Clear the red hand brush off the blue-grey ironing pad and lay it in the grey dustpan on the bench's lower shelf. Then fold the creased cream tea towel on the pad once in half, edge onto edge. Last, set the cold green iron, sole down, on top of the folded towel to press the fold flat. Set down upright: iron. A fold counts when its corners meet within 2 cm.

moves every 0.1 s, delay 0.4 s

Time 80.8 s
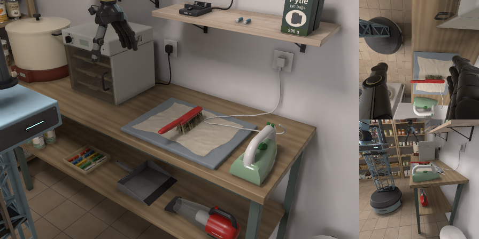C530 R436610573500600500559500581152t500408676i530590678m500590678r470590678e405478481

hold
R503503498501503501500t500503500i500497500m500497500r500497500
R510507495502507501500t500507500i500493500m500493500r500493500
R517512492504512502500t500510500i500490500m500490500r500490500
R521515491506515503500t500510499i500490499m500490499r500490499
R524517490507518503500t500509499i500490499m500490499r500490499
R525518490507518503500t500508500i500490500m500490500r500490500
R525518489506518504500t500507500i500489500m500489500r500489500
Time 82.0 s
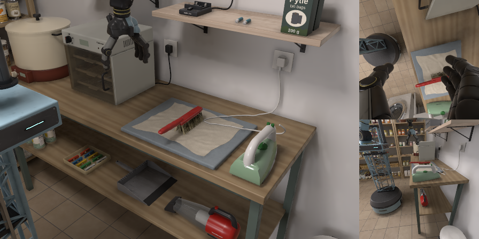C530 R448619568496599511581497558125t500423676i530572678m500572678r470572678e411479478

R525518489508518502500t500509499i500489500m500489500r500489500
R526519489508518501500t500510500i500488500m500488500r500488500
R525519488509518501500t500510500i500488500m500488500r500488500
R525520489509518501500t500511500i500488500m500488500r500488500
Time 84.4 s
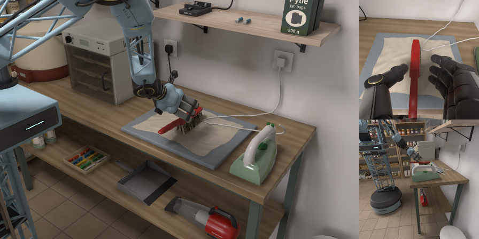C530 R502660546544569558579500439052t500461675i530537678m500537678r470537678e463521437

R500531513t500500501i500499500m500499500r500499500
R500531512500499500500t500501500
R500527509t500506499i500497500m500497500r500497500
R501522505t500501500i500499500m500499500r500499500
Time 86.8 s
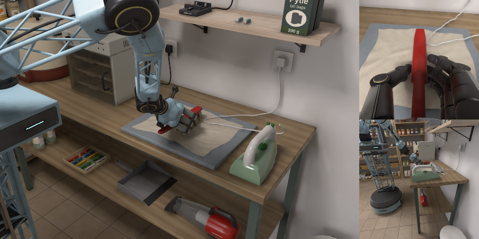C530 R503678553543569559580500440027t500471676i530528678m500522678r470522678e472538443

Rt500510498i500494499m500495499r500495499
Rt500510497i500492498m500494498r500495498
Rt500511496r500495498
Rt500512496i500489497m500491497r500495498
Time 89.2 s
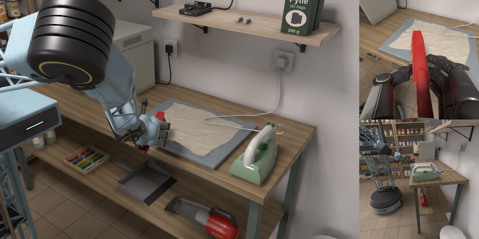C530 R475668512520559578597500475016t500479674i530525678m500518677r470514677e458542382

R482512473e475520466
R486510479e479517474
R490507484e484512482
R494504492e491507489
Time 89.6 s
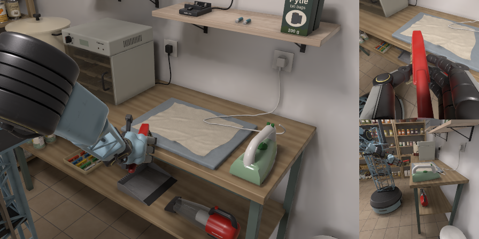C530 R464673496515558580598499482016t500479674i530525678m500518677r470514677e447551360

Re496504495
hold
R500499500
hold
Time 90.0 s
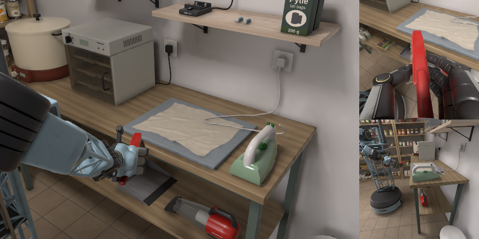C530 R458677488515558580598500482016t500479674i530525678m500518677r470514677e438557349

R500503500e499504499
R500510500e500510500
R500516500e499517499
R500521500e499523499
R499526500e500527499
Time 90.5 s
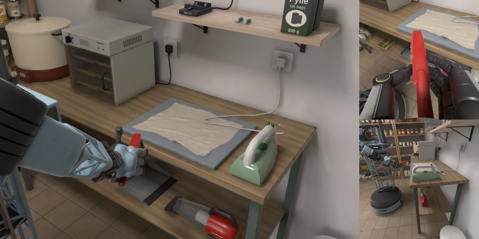C530 R458677488515558580598500482016t500479674i530525678m500518677r470514677e437558348

R500529500e501529499
R500526500i500483494m500489496r500497499e500526499
R500523499e499524499
R500522499e499522499
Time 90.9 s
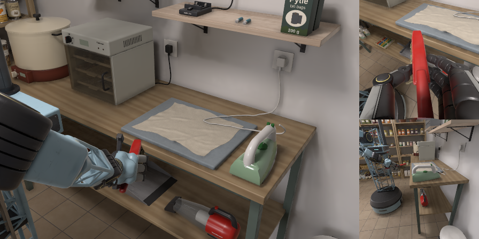C530 R458685488515558580598500482016t500479674i530525678m500518677r470514677e437564348

R500522500e499523499
R500523500e500524499
R499519500e499520499
R500519500e499520499
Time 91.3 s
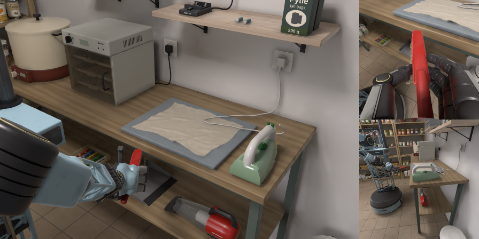C530 R458696488515558580598500482015t500479674i530525678m500518677r470514677e438575348

R500520500e499521500
R500522500e499523499
R500522499e499523499
R500520499e499521499
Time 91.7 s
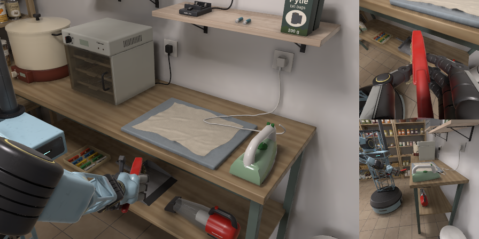C530 R458705488515558580598500482015t500479674i530525678m500518677r470514677e438585348

R500516500e498517499
R499510500e497512499
Re497506499
hold
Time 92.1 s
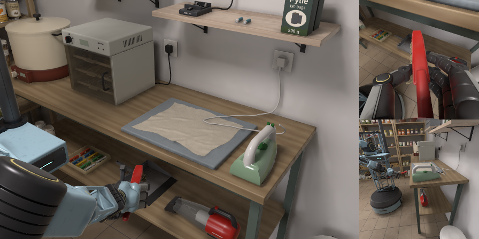C530 R458714488515558580598500482015t500479674i530525678m500518677r470514677e438594348

hold
R498513504
R496527508
R495539512
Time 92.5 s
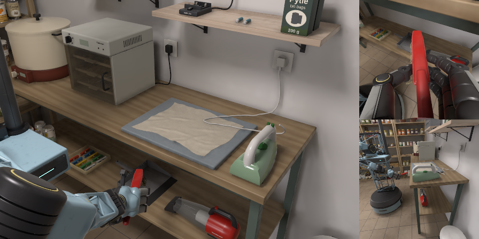C530 R458718488515558580598500482015t500479674i530525678m500518677r470514677e437599348

R494545513e531534525
R492550513e530540526
R492552514e527543525
R492551514e522547525
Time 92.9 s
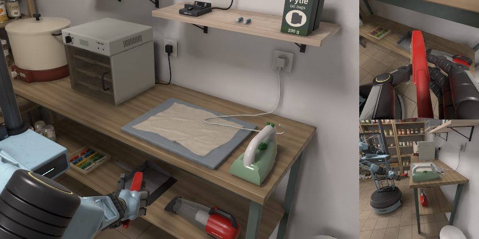C530 R457725490515557580598500482015t500479674i530525678m500518677r470514677e441602351

R492551515500501500500
R491550518e517548526
R489546522500500500500e518543531
R487541530
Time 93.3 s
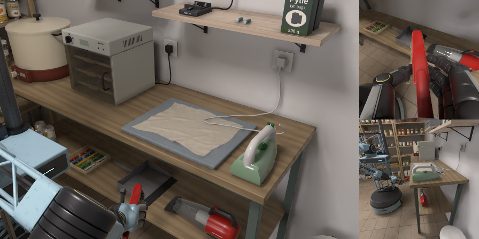C530 R454746496515557581598500482015t500479674i530525678m500518677r470514677e453620360

R485535537
R484526544t500515494i500482493r500498500
R483519547
R483516548
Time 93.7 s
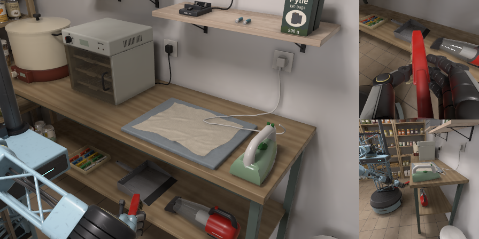C530 R450767504515557581598500482015t500479674i530525678m500518677r470514677e460641370

R482515549
R485515550
R487514551e508521558
R493512552
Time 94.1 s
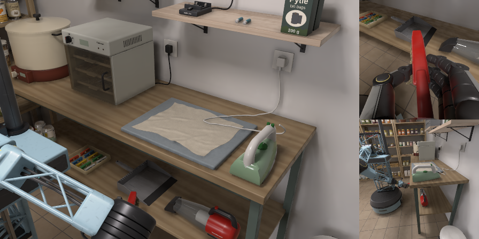C530 R444778523515557581598500482015t500479674i530525678m500518677r470515677e468655390

R499510552
R508507552
R514505551
R517504549
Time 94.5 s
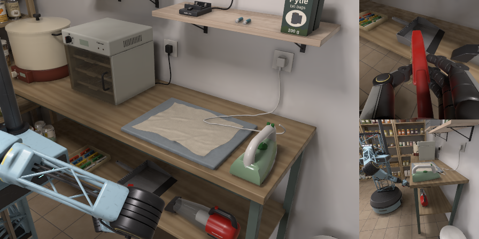C530 R438784544515557581598500482015t500479674i530525678m500518677r470515677e473665413

R518503546e501497545
R518502544e502488551
R518502542e501481558
R516502538e498483554
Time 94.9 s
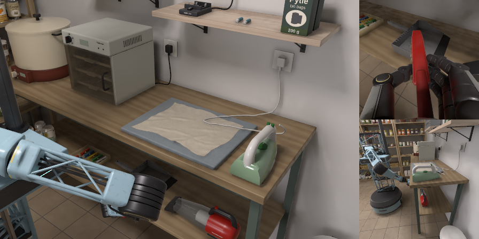C530 R442788566515557581598500482015t500479674i530525678m500518677r470515677e474670433

R513501532e496484549
R511501525e496488536
R508500520e496491528
R505500512e497494518
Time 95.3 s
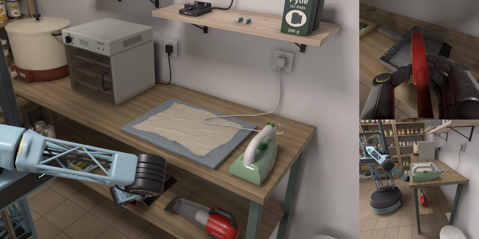C530 R450790584515557581598501482015t500479674i530525678m500518677r470515677e475666454

R502498505e499495508
Re500499502
hold
hold
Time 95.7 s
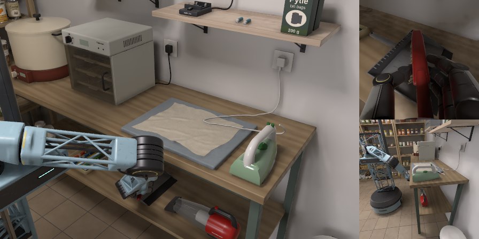C530 R454790595515557581598501482015t500479674i530525678m500518677r470515677e473662470

Re499495507
Re498489516
R500500500e497486521
Re496485523
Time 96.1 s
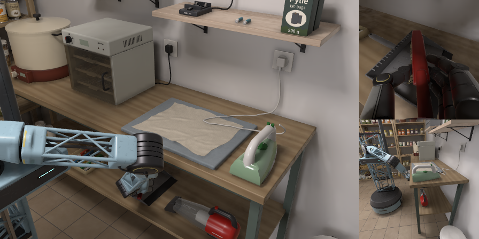C530 R454790595515557581598500482015t500479674i530525678m500518677r470515677e473660472

R500499500e495485524
Re494484525
R500499502e494487522
R502502511e492496521
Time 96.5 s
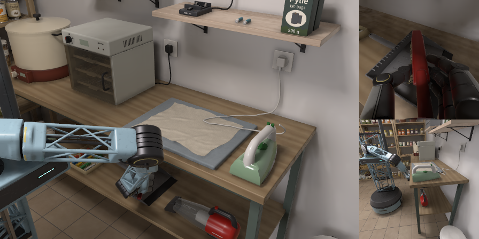C530 R454791595515557581598500482015t500479674i530525678m500518677r470515677e472657477

R503505520e490503521
R503508522e488504523
R502507517e488501523
R501503509e492499516
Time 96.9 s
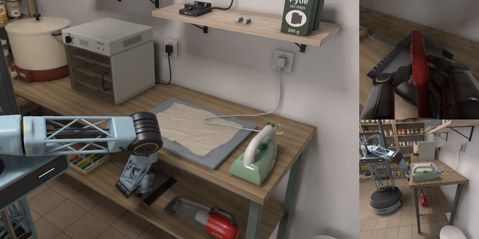C530 R454791596515557581598500482015t500479674i530525678m500518677r470515677e470651487

Re497499507
R500500499
hold
hold
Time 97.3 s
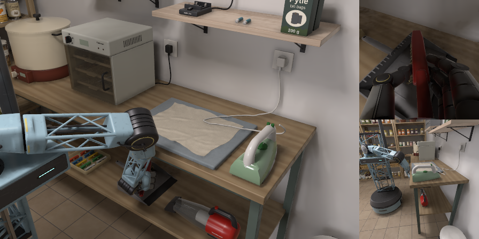C530 R456794603515557581598500482015t500479674i530525678m500518677r470515677e466652496

Rt500514495i500482493r500496499
hold
R500500500
R500502500e497499506
R500504500e495498510
R499504501e494498511
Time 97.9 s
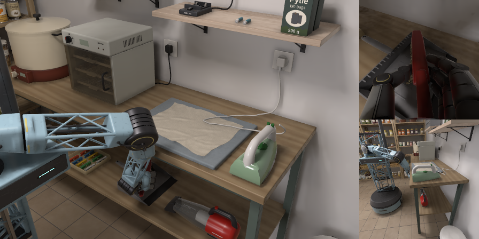C530 R456794603515557581598500482015t500479674i530525678m500518677r470515677e466652496

R499503502e494498511
R498504504e493498513
R498503506e493499513
R500502501500500500500
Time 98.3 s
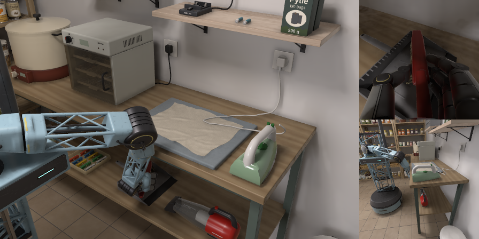C530 R456795602515557581598500481015t500479675i530525678m500517677r470514677e465652498

hold
R500501501
R501499502
R502499501
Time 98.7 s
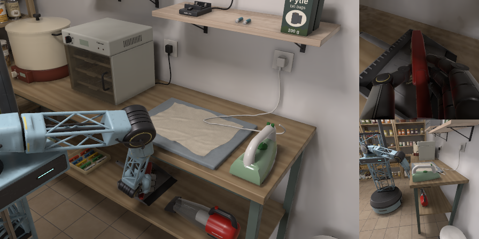C530 R456796601515557580598500481015t500479675i530525678m500517677r470514677e463652500

R500500500
R498500497
R497500492501500500500e499497503
R496500488e499497503
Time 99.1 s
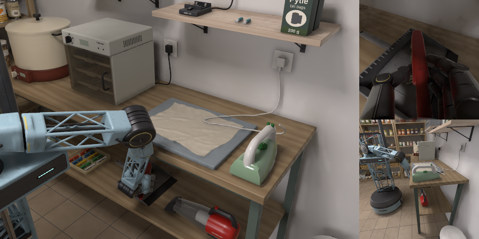C530 R455797602515558580598500481015t500479675i530525678m500517677r470514677e463652501

R495500488501500499500
R497500492501500499500
hold
hold
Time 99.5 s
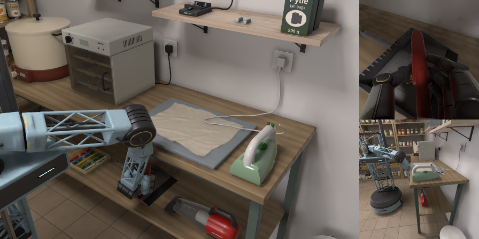C530 R455797600515557581598500481015t500479675i530525678m500517677r470514677e463652501

Rt500514495i500484494m500491497r500498499
Rt500507498i500492497m500496499r500499500
Rt500499500i500499500m500499500r500501500
Ri500501500m500501500
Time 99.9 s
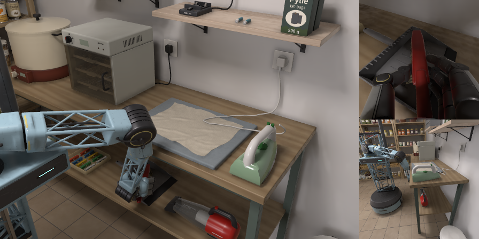C530 R454797597516556581598500481015t500479675i530525678m500517677r470514677e463652500

hold
Rt500500499i500501500m500501500r500502501
Rt500499500i500501500m500502500r500503501
Rt500495500i500505500m500507500r500508501
Rt500489501i500509500m500513500r500514501
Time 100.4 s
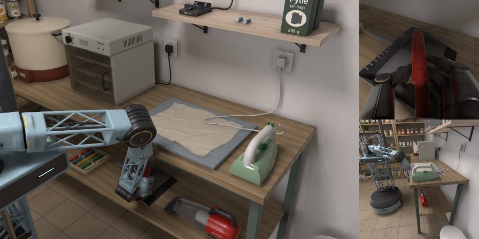C530 R454797597516556581598500481018t500476675i530526678m500518677r470514677e463652500

Rt500484500i500511500m500516500r500525500
Rt500486500i500512500m500515500r500525499
Rt500487500i500512500m500512500r500525499
Rt500493501i500508500r500521499
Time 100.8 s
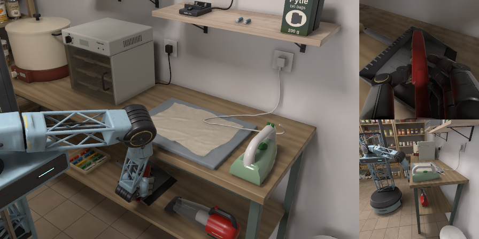C530 R454797597516556581598500481023t500475675i530528678m500521678r470516677e463652500

Rr500514499
hold
Rt500499500r500503501
R499501500r500501501
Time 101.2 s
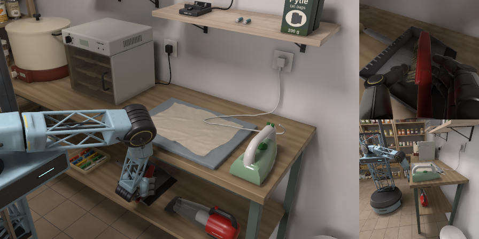C530 R454797597516556581598500481055t500459675i530542678m500538678r470543677e463651500

Rr500499502
Rr500497502
Rr500495502
R498496494r500494501
